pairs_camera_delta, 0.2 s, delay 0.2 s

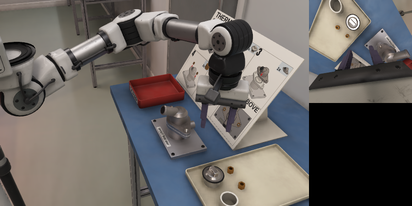R 152 52 679, 0 81 58, -97 -15 20, 50. Camera 568, 0 -81 -58

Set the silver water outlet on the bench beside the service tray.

position x=-18 y=-19 z=+16 rotation rx=+0.0 ry=+10.6 rz=+8.1 grip=+6
